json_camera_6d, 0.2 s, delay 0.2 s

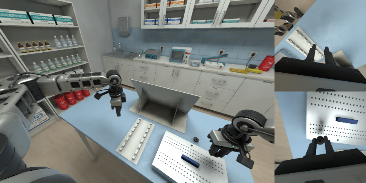R 343 267 398, 0 83 56, -98 -11 17, 25. L -104 115 519, 0 84 55, -14 -54 83, 29. Base. Camera 539, 0 -83 -55
{"right": {"position": [0.343, 0.267, 0.398], "rotation": [-0.201, 0.545, -0.814, -0.980, -0.108, 0.169], "gripper": 0.025}, "left": {"position": [-0.104, 0.115, 0.519], "rotation": [-0.991, 0.074, -0.113, -0.135, -0.544, 0.828], "gripper": 0.029}, "base": [0.000, 0.000, 0.000]}

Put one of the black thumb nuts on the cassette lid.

{"right": {"position": [0.245, 0.299, 0.352], "rotation": [0.324, 0.522, -0.789, -0.946, 0.179, -0.271], "gripper": 0.017}, "left": {"position": [-0.105, 0.115, 0.519], "rotation": [-0.991, 0.074, -0.113, -0.135, -0.544, 0.828], "gripper": 0.029}, "base": [0.000, 0.000, 0.000]}
